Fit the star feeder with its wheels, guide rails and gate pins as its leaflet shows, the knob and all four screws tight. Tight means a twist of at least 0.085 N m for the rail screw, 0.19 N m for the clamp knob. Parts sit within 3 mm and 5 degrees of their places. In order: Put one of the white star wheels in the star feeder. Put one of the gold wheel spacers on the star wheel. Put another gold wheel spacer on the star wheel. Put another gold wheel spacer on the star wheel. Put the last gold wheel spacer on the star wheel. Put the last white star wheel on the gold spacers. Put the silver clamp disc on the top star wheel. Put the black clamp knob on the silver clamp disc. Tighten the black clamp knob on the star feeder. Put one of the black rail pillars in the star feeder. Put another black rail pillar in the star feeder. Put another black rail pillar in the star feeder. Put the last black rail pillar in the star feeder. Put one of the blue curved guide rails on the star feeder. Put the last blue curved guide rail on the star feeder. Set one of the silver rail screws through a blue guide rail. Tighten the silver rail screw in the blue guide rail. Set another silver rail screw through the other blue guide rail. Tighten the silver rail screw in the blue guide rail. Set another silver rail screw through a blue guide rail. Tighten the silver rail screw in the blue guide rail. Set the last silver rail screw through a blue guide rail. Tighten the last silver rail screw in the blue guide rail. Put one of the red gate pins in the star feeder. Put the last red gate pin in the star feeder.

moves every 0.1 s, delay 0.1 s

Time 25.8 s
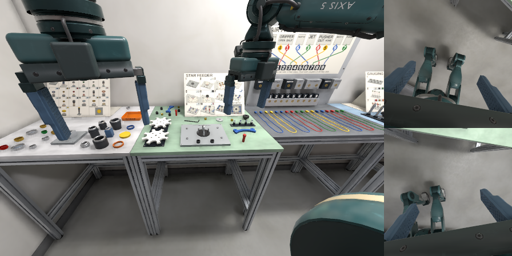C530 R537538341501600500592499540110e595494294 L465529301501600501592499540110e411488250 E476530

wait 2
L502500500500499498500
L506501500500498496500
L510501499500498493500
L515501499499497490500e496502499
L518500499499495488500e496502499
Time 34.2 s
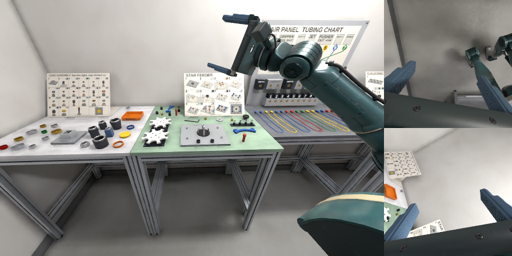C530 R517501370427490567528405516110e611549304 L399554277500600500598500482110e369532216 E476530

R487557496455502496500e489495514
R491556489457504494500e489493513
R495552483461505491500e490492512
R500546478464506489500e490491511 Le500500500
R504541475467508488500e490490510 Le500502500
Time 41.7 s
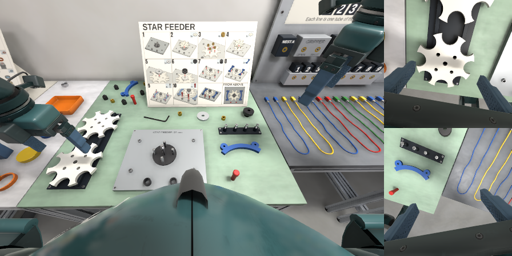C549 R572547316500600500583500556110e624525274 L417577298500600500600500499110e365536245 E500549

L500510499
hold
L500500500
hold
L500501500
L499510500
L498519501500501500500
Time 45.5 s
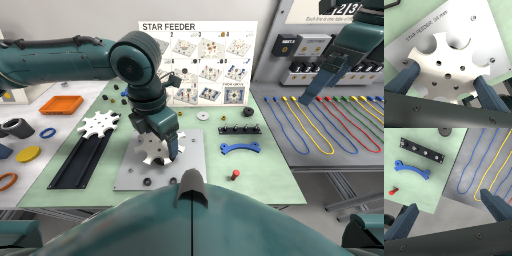C549 R572547316500600500583500556110e623525274 L479577304499600500572501430095e404528303 E500549

L500501500
L500503500
L500505500
L500505500
L500505500501500500500
L500505500502500501500
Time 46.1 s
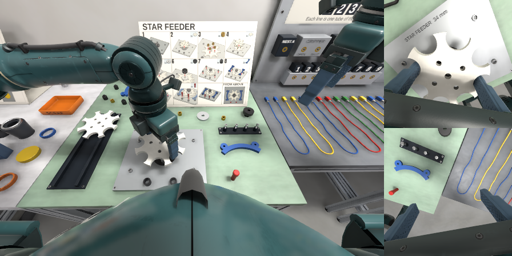C549 R572547316500600500583500556110e624525274 L479578304499600500572501430095e404529303 E500549

L500505500503500503500
L501505500503500503500e507495503
L501504499502500503500
L500505499
L500505500
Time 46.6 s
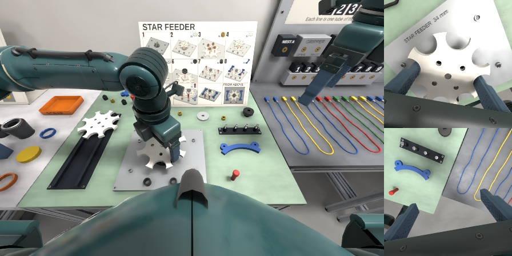C549 R572547316500600500583500556110e624525274 L479581304495600505572507431095e407528304 E500549

L499503501
L498501502
L499502501499500498500
L500504501498500497500
L500505500497500497500
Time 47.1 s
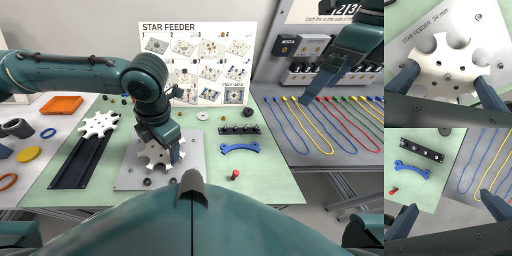C549 R572547316500600500583500556110e623525274 L479583304496600504572506430095e406529304 E500549

L500505500497500497500
L500505500
L500505500
L500505500
L500505500
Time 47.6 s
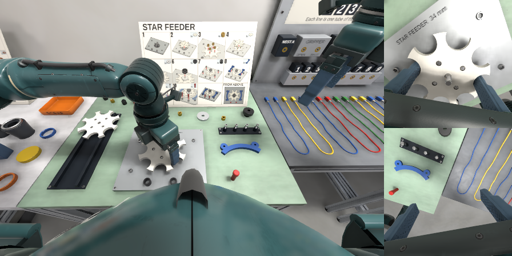C549 R572547316500600500583500556110e624525274 L479586304500600500572500430095e404532303 E500549

L500505500
L500505500
L500505500
L500505500
L500505500
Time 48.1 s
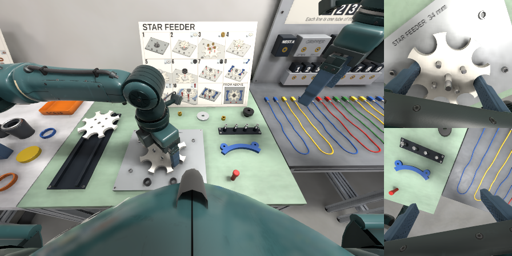C549 R572547316500600500583500556110e624525274 L479589304500600500572500430095e404534303 E500549

L500504500
L500502500
hold
hold
L500501500500500500512
hold
